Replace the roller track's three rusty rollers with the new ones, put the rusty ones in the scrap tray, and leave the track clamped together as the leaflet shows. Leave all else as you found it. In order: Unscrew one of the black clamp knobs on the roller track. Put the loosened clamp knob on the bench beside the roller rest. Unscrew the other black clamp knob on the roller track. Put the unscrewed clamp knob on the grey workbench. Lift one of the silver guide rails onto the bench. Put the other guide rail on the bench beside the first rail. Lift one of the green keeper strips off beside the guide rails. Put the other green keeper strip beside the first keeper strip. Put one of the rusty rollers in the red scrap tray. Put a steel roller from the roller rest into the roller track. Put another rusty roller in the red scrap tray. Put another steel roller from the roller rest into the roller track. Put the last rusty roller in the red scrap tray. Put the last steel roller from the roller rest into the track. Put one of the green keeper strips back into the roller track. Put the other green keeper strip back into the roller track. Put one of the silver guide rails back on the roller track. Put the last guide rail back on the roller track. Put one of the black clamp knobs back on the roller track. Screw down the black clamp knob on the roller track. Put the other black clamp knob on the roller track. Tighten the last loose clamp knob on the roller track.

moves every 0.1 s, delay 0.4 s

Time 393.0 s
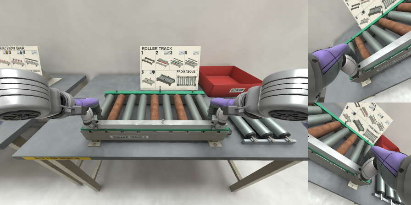C539 R553572312500600500500500600007t515530624i516560626m507544564r490542556e621532252 L448573312500600500500500400007t515469624i515438625m507456563r490458556e381526252 E500539

R500493499 L500494499
R500493499 L500494499
R499494500 L500494500
R499494500 L500493500
R500493499 L500493500
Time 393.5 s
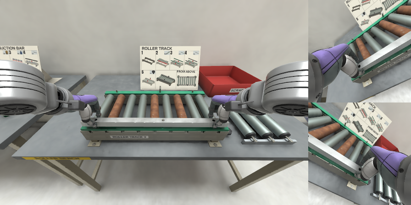C539 R553569312500600500500500600008t515530624i516560626m507545563r490543555e621531253 L448569312500600500500500400007t515469624i515438625m507456563r490458556e381525252 E500539

R500493499 L500493500
R500494500 L500494500
R500494500 L500494499
R500493500 L500494500
R500493500 L500494500
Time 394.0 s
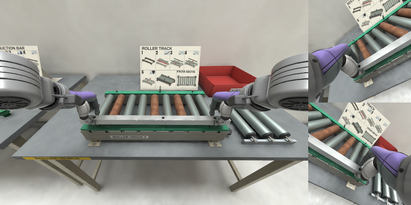C539 R553566312500600500500500600008t515530624i516560626m507545563r490543555e620530253 L448566312500600500500500400007t515469624i515438625m507456563r490458556e381525252 E500539

R500494500 L500493500
R500494500 L500493500
R500494500 L500493500
R500494500 L500495500
hold
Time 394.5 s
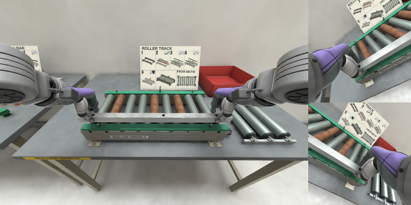C539 R553563312500600500500500600008t515530624i516560626m507545563r490543555e620529253 L448563312500600500500500400007t515469624i515438625m507456563r490458556e381524252 E500539

hold
hold
R500498502t504530487 L500498501
R500497504 L500496504
R500494507 L500494508
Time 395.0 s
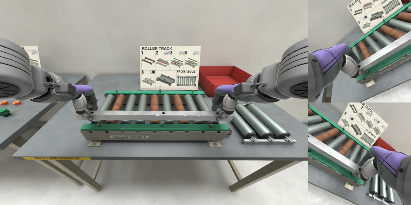C539 R553561312500600500500500600008t515530624i516560626m507545563r490543555e620528254 L448561312500600500500500400007t515469624i515438625m507456563r490458556e381523253 E500539

R500493511 L500493511
R500493516 L500493515
R500493519 L500493519
R500495524 L500495523e507495512
R500498528 L500498527
R500500529 L500499529
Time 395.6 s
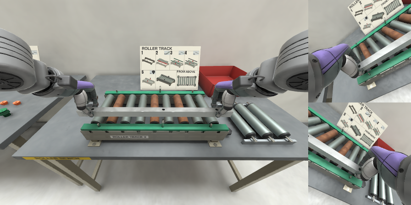C539 R553559316500600500500500600008t515530624i516560626m507545563r490543555e619528256 L448559315500600500500500400007t515469624i515438625m507456563r490458556e382522255 E500539

R500500528 L501500529
R500499529 L501498530
R499499530 L500499530
R499499529 L500499529501500500500e511496514
R500499529 L500499529
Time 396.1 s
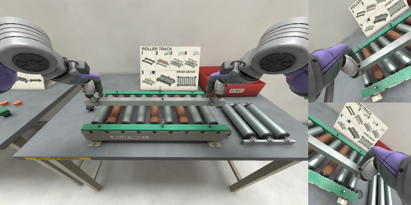C539 R553558329500600500500500600008t515530624i516560626m507545563r490543555e615528264 L448558329500600499500499400007t515469624i515438625m507456563r490458556e386521262 E500539

R500499528 L500499528
R500500529 L500500529
R500499529 L500499529
R500499528 L500499530
R500499528 L500499530
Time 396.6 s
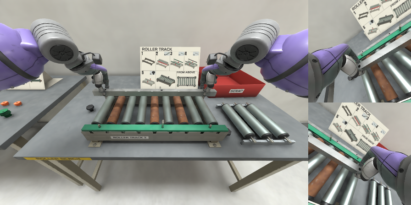C539 R553558345500600500500500600008t515530624i516560626m507545563r490543555e608529272 L448558345500600499500499400007t515469624i515438625m507456563r490458556e392521270 E500539

R500499529 L500499529e518497515
R500499529 L501499528
R500499529 L501499529
R500501528 L500502529
R499498530 L500498530
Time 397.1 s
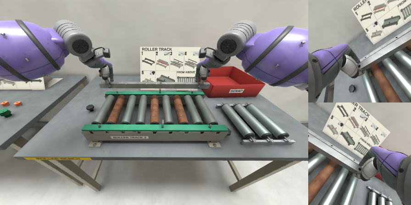C539 R553558362500600500500500600008t515530624i516560626m507545563r490543555e600529281 L448558362500600499500499400007t515469624i515438625m507456563r490458556e401522280 E500539

R499498529 L500498528
R500499529e472500516 L501500528
R500502529 L501503528e532502516
R499507527 L501507526
R499512520 L500512520
